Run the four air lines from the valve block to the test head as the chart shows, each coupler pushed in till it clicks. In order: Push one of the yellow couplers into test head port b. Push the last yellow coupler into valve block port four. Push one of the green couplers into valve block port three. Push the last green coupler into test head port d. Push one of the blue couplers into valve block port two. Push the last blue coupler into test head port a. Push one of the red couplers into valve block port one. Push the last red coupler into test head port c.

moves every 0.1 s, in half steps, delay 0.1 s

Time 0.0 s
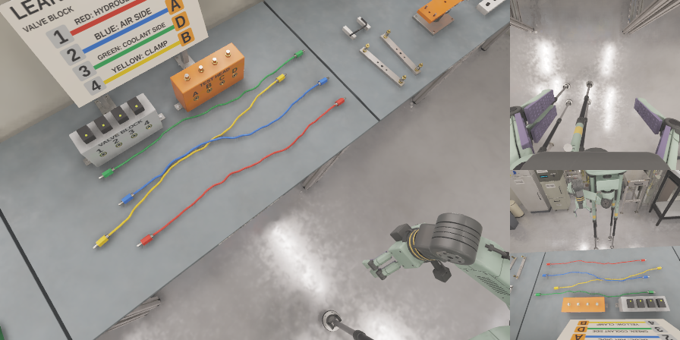C570 R596686262500600500578500562120e664665218

hold
B503499500
B510495500
B519490500
B529485500
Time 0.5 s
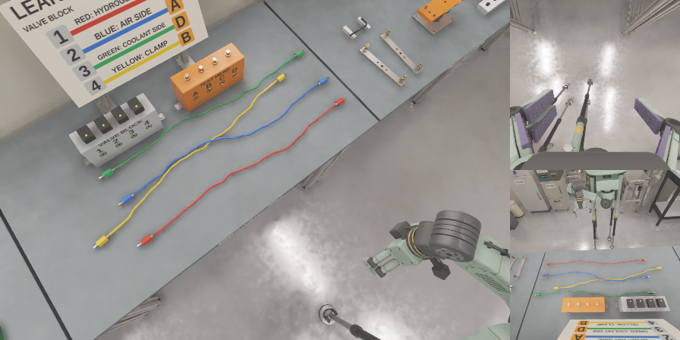C570 R595686266500600500578500562120e663665223

B537481500
B544477500
B550474499
B555472499
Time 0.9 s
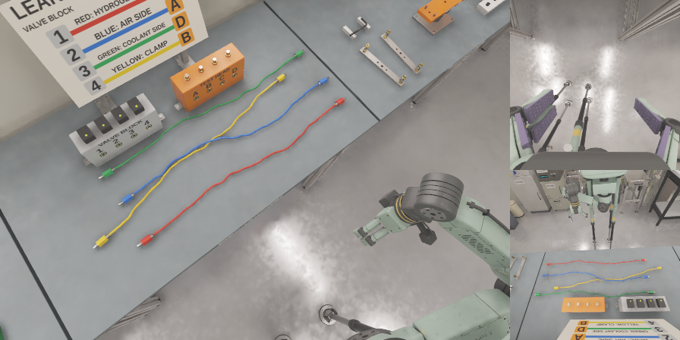C570 R591686287500600500578500562120e659665243

B559470500
B561469500
B560469500
B558470499
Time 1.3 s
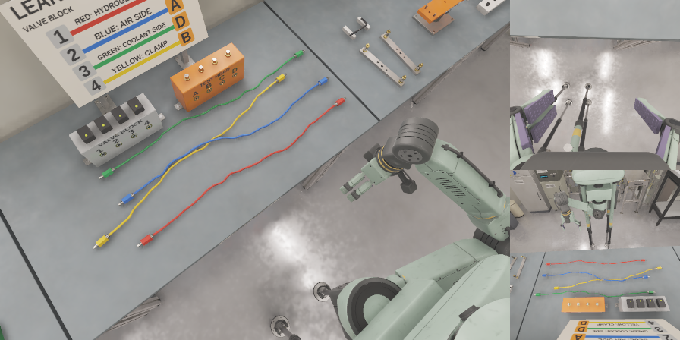C570 R585686316500600500578500562120e653665272

B553472499
B549474500
B543478500
B535482500
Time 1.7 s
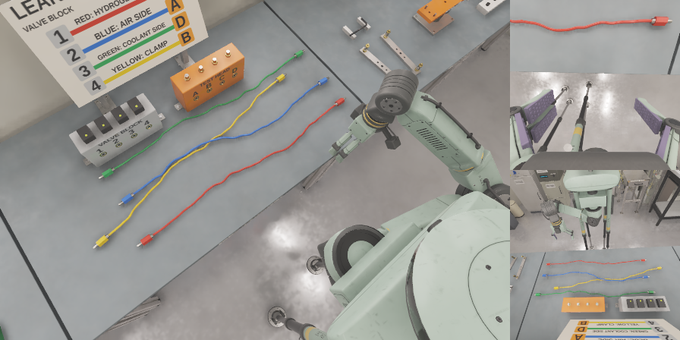C570 R581687338500600500578500562120e650665291

B526487500
B517491500
B508496500
hold
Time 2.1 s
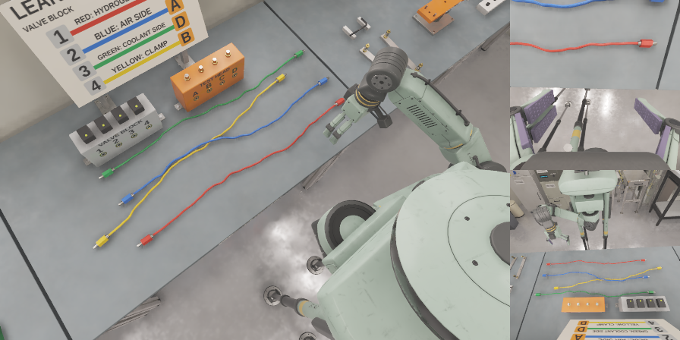C570 R579687349500600500578500562120e647665305

hold
hold
hold
R494502508500504500460e498486498
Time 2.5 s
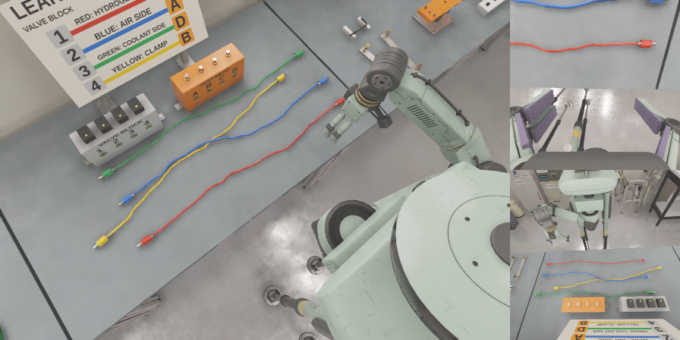C570 R579686349500600500578500562120e647665304

R488502516500510500460e494472498
R480506528500520500460e486454500
R471510538500528500460e480442504
R465510551500536500460e472446518
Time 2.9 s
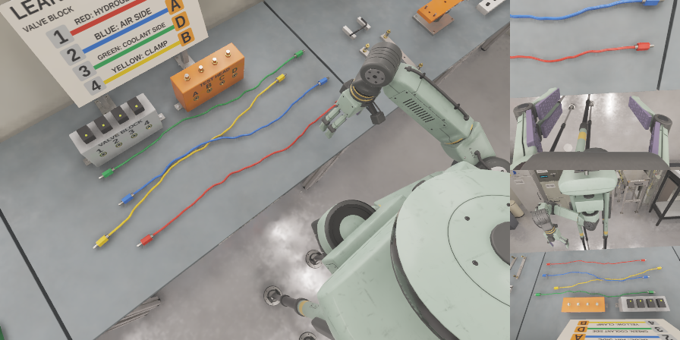C570 R575688355500600499586500551098e644656305

R463512557502538500460e468462534
R461514561502540500460e467472542
R459512561502540500460e465476545
R459510559502540502467e463488549
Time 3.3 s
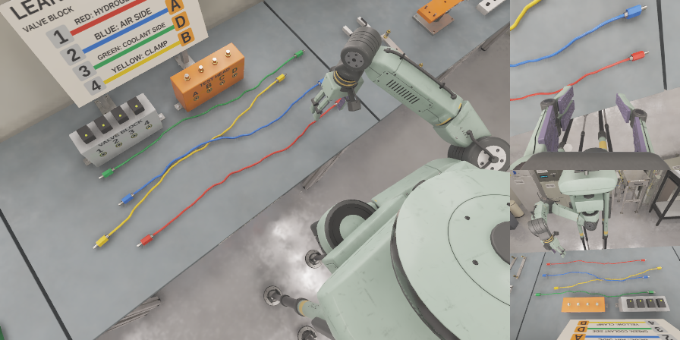C570 R566691367501600499597500523062e636648314

R459510555502538502500e465510559
R457514557502540500500e463512559
R459518559502540500500e461500549
R461516559502538500500e457490543
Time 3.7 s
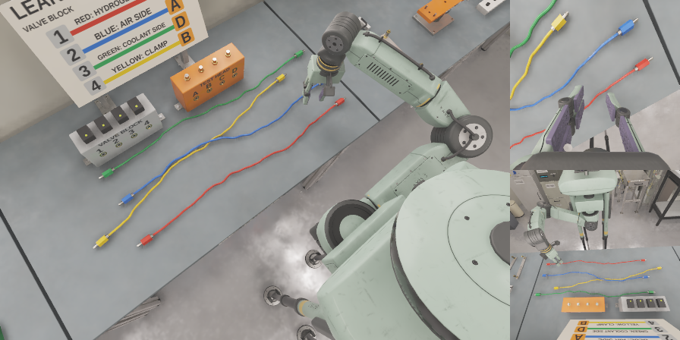C570 R557694379500600499600500494038e628649326

R461514561502538500500e455488541
R459512559502540500500
R457512559502540502500
R461518555502538502500e457514543
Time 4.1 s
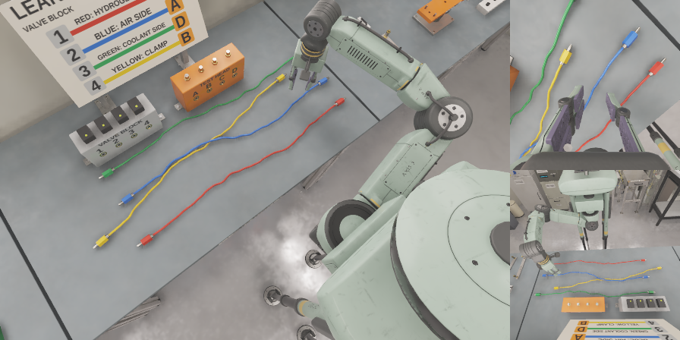C570 R549696392500600499594500465038e617648335

R463524553502540500500
R467528546502540500500
R469530544502538500500
R475532540502536500500
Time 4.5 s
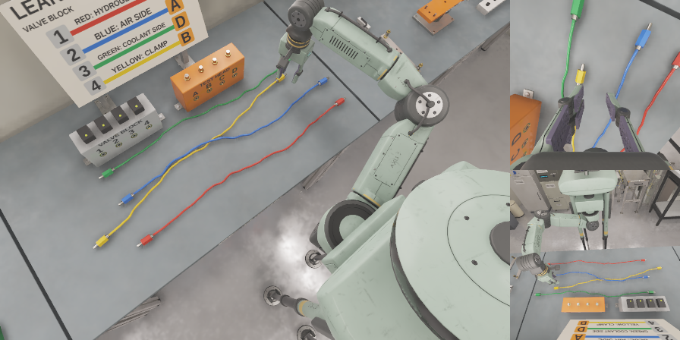C570 R542701402500600500582500442038e610650341

R479532536500532500500
R484522526500522502500
R488512516502514502500
R496506506502508500500
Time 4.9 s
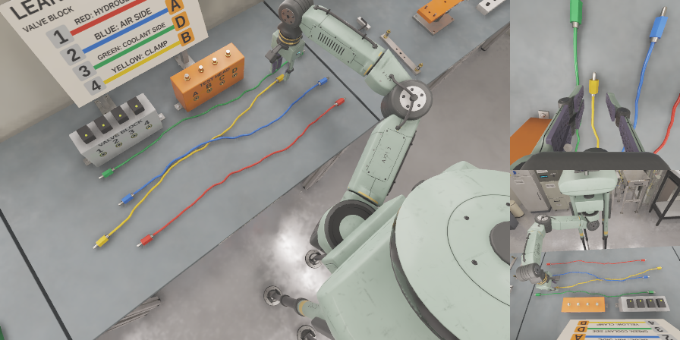C570 R538707409500600500567500426038e603653347

hold
R500500500
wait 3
R500510500
R500522500e502504500
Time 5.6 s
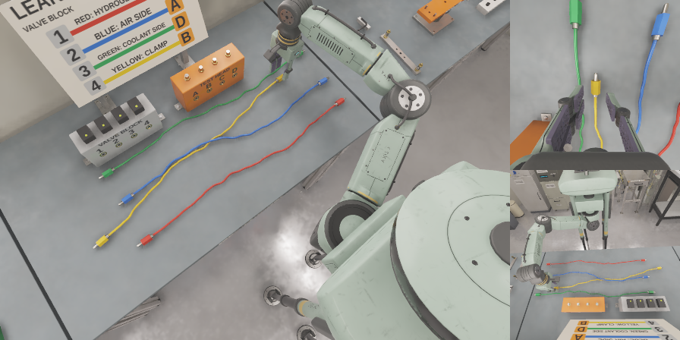C570 R538707409500600500566500425038e603653347

R498536500e504506500
R498544498e506516504
R500538498500502500500
R500522500
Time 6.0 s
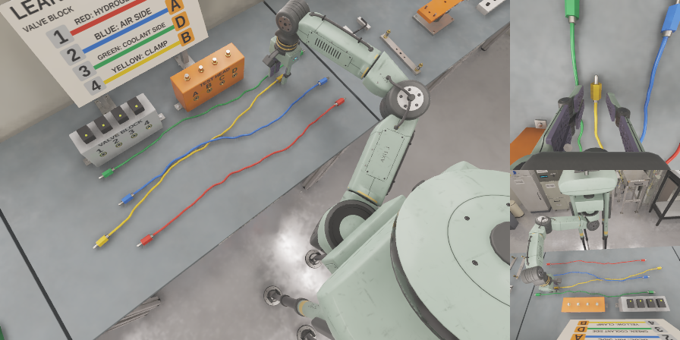C570 R537715409500600500566500425038e604656348

hold
R502510500500500500462
hold
hold
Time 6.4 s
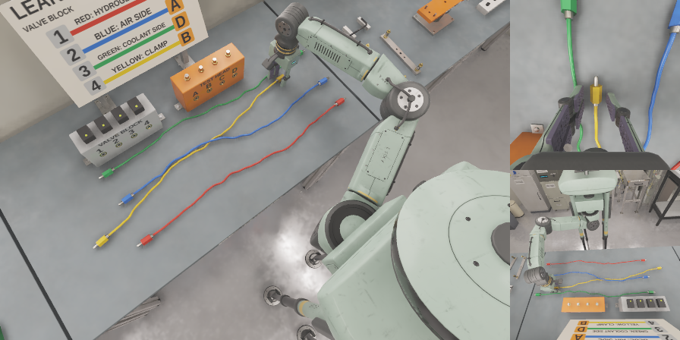C570 R537716409500600501566501425035e605657348

R498504500
hold
hold
hold
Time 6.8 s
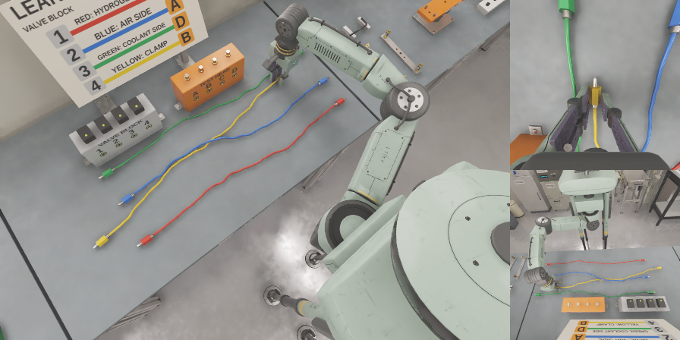C570 R538717408500600500566500425018e605657348

hold
R498496500
R496486498500498500500
R488468492500492500500
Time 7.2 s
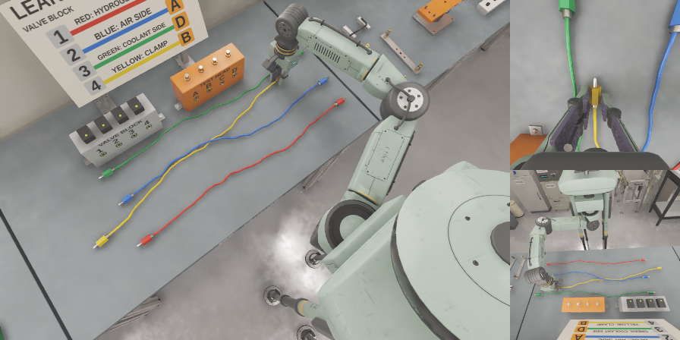C570 R537716408500600500566500425018e604657348

R476450482500484500500
R460442473500476500500e478470498
R447442465500468500500e472470500
R449452465498470500500e474478502
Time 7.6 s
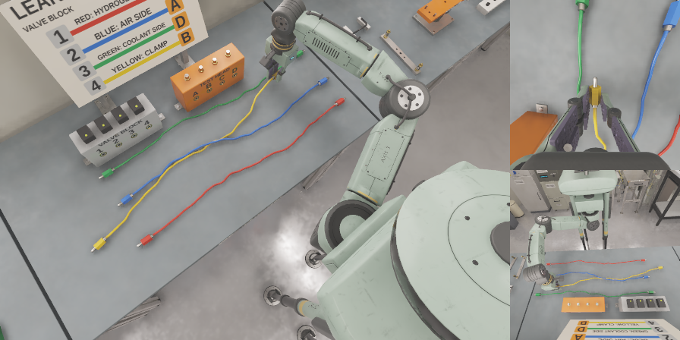C570 R531706404500600501576501435018e601651347

R466468472498478500500
R484484484498488500500
R494494496500494500500
hold
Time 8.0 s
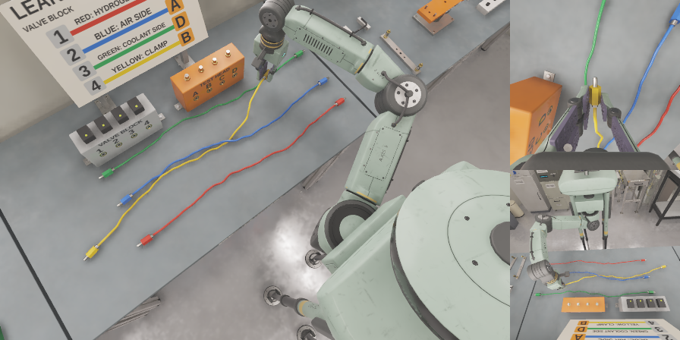C570 R524700399500600500584500446018e598649348

hold
R502500500
R498500498500498500500
R490500494500492500500
R478500486500482500500
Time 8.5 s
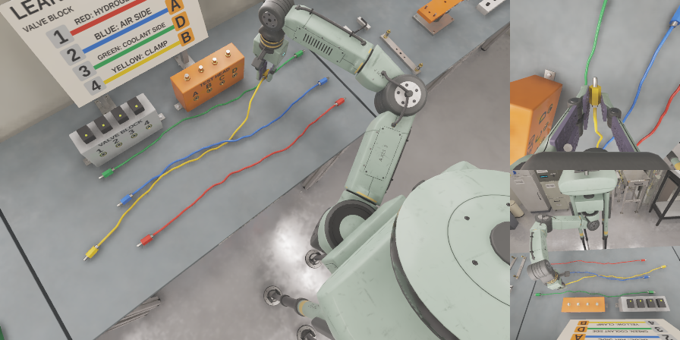C570 R524700399500600500585500447018e598649348

R466500476500472500500
R458500471500464500500
R452500467500460500500e476502510
R452500467500460500500e472500510
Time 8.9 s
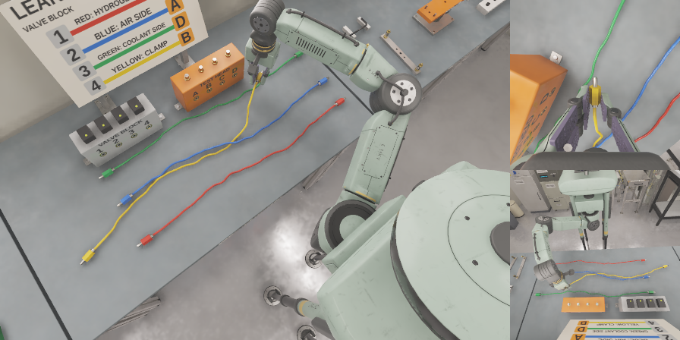C570 R516700394500600500595500468018e594650350

R452500467498462500500e472502510
R451502465498460500500e472504510
R453502465500462502500
R451500465500462502500
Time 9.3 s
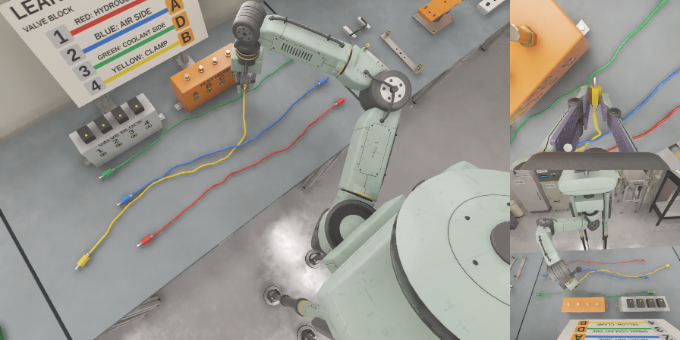C570 R506700386500600500600500498018e588651352

R452498467500462500500
R452498469500460500500
R456502471500460500500e466502506
R462508477500460500500
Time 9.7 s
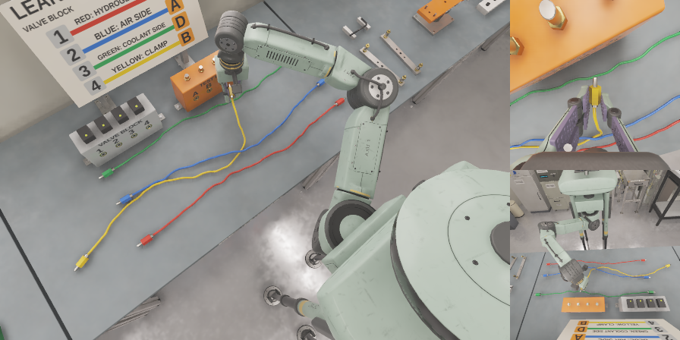C570 R497700380500600500597500523018e582652354

R472514486500462500500
R480520498498464500500
R484526510500468500500
R488524512500476500500
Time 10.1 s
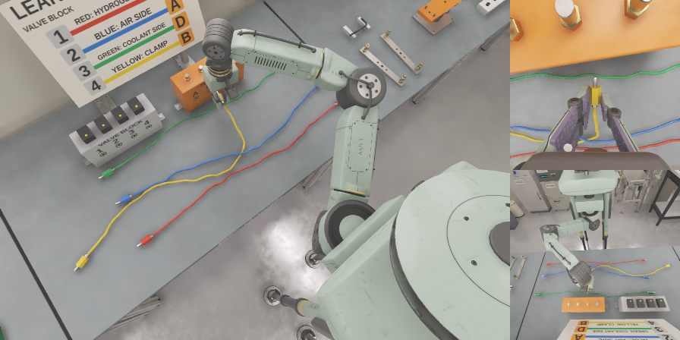C570 R489703377500600499585500553018e576657356

R492516508500488502500
R494508506500494502500
R498502502
hold
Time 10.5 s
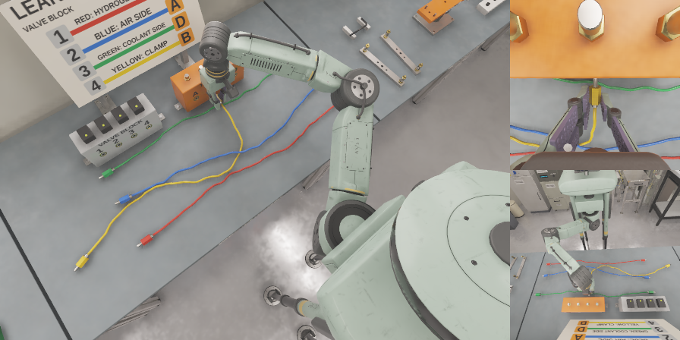C570 R488706379499600499580501561018e575659357

hold
hold
hold
R496500504500500498500
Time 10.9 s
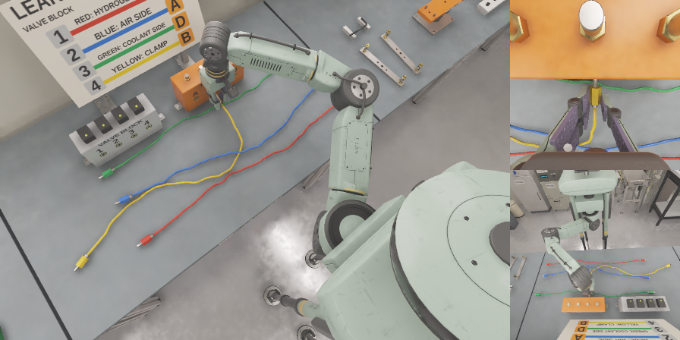C570 R488706379499600499580501560018e575659357

R490498508
R488498512e486494500
R488498514e486494500
R488500516e486498500
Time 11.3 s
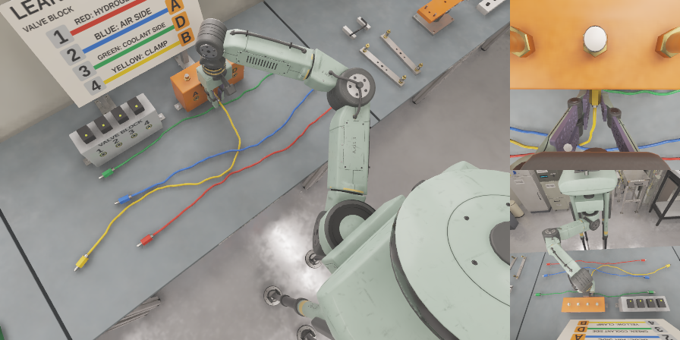C570 R486706381500600499580500561018e572658357

R488502516
R488500518502500502500
R490498516
R490498514
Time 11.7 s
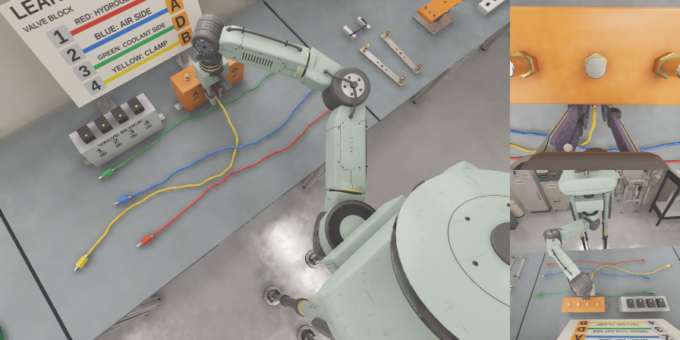C570 R484706384501600498579500561018e569659358

R492500514
hold
hold
R498498504
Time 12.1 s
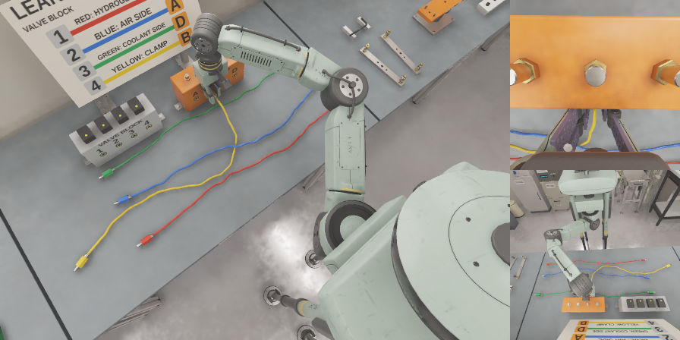C570 R483706384500600499579500561018e568659358

R502498500
hold
R502498500
hold
hold
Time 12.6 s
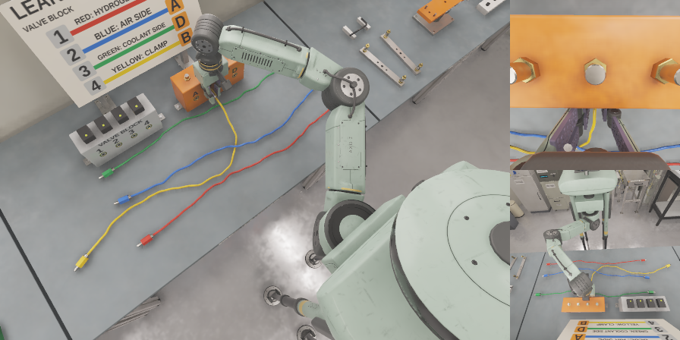C570 R483706384500600499579501561018e569659358

R502498500500500500515
hold
hold
hold
hold
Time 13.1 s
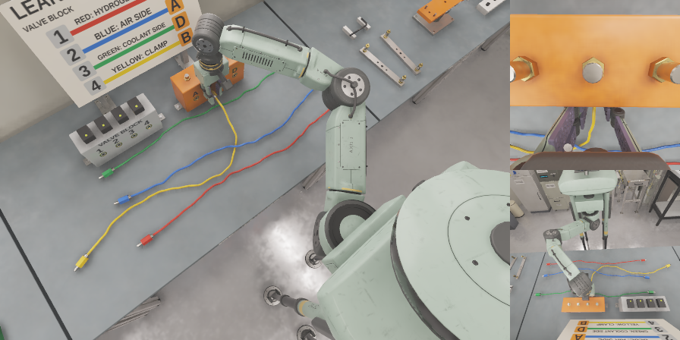C570 R484706384500600499579501561033e569659358

hold
R502494496
R504486492500498500500
R508474482500492500500
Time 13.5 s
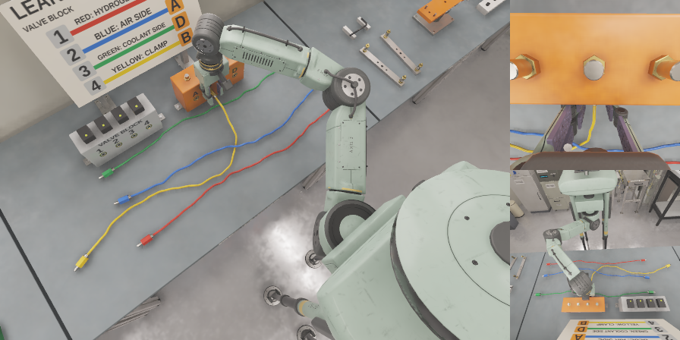C570 R484705383500600500579501561033e570658357

R514464466500484500500
R505466448500476500506e512478492
R483478430500468498500e492482494
R457490417500464498500e468490498
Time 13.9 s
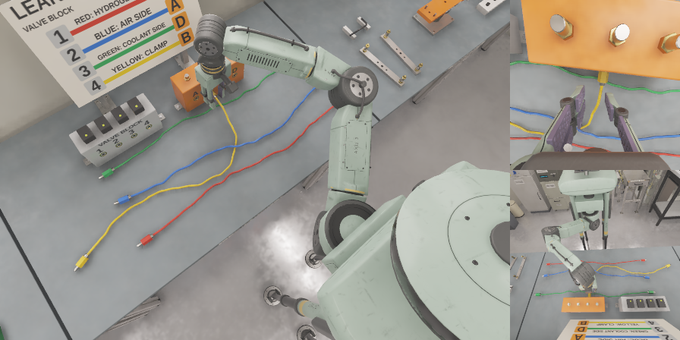C570 R485699375500600500570500571037e572655356

R443498411500462500500e452496501
R437500411500460500500e442500501
R431500407498460500500e432500497
R433502407498462500500e430502495
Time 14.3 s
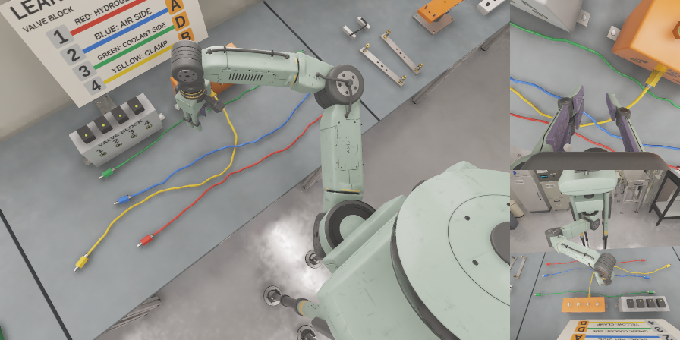C570 R471698353500600500543500590039e559654356

R435504405500462500500e428500491
R437502409500462500500e426500487
R435500415500462500500e424502483
R433500417498462502500e422502479
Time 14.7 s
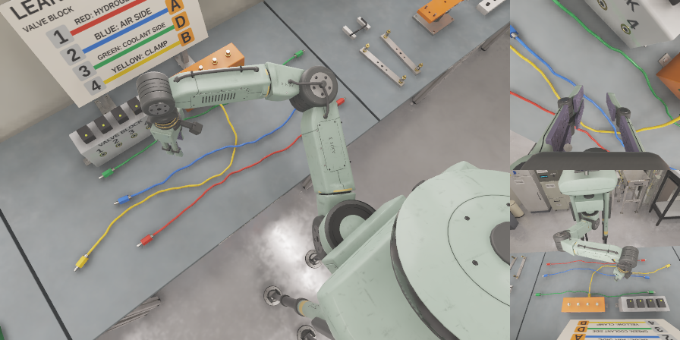C570 R456698333501600501515499599039e542654353

R433500413498462502500e420502473
R435502411500462500500e420504467
R433504407500460500500e413504459
R431504407500460502500e415506455
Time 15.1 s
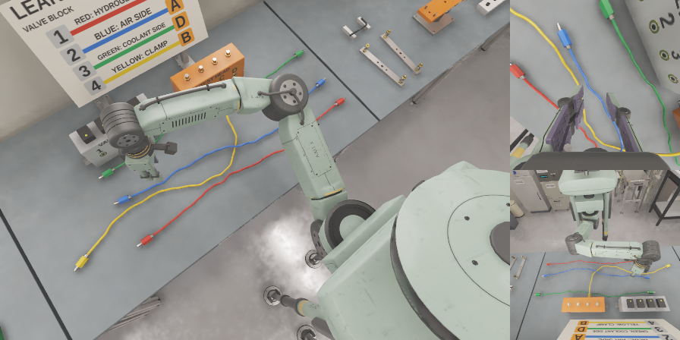C570 R442699314501600500486500599039e524654346

R431504409500462502500e419508451
R433506411500462502500e419508443
R431508409500462502500e421510437
R431506409500462502500e425510431
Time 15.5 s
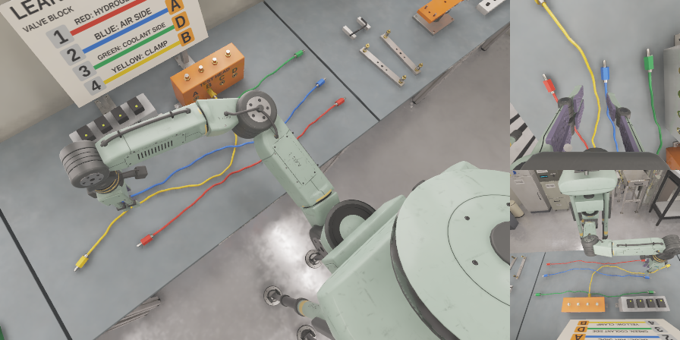C570 R427700294501600500458500591039e506656333

R433502409500462502500e427506423
R435502409500460502500e431508417
R437504413500460502500e439510415
R441514421500464502500e447514417
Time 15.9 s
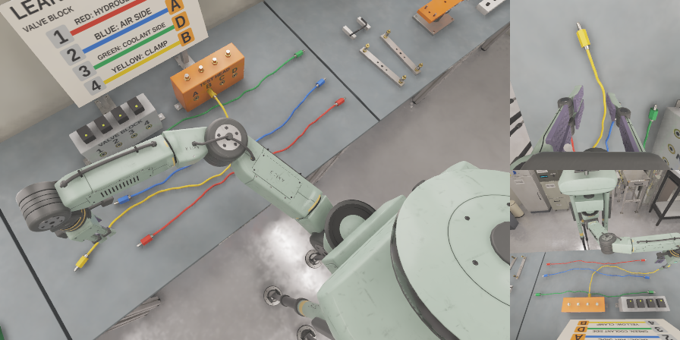C570 R412701274501600500433500574039e490658315

R445526427500466502500e455518421
R455528441500470502500
R467524462500478502500
R480516480500488502500
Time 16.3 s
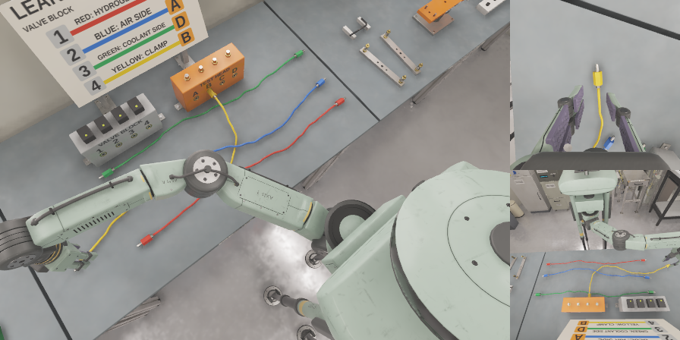C570 R403705262501600501419500559039e483661302

hold
hold
R500498502500500502500
hold
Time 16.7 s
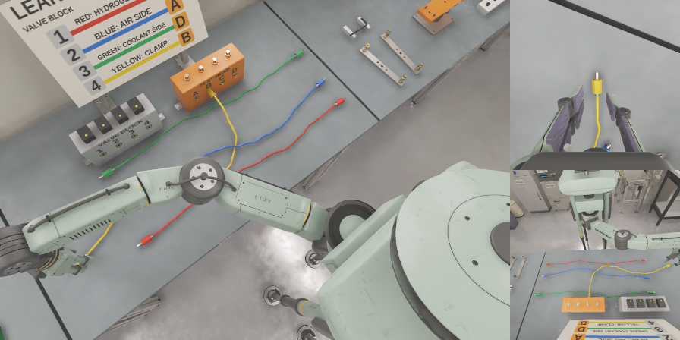C570 R402707260500600501417500556039e482662298

hold
R498512502
R496524504500498500500
R496538506
